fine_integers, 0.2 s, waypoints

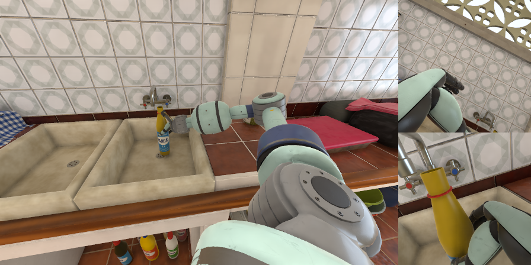R 632 -500 880, 70 25 -67, 33 -94 0, 52, tips 16 13 124, 21 81 126, 4 80 125, -13 74 121. L 551 78 1180, -9 -96 -25, -89 19 -42, 96, tips 15 12 123, 21 -106 124, 4 -106 125, -13 -107 122. Camera 101 -74 1273, 49 -70 -52, -81 -58 1
63180,-49976,88043,-27102,-4640,-12127,5220,1555,1345,12443,2051,8128,12553,367,8003,12541,-1258,7361,12123,55066,7839,118045,10062,-17819,12991,9600,1502,1195,12310,2112,-10564,12424,397,-10617,12530,-1257,-10692,12153

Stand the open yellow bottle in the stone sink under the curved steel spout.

64956,-49319,87748,-27128,-4631,-12129,3761,1844,3454,12128,2030,6934,12432,401,7182,12410,-1258,7354,12203,54999,7894,118077,10048,-17825,13008,9600,1501,1195,12310,2112,-10564,12424,397,-10617,12530,-1257,-10692,12153
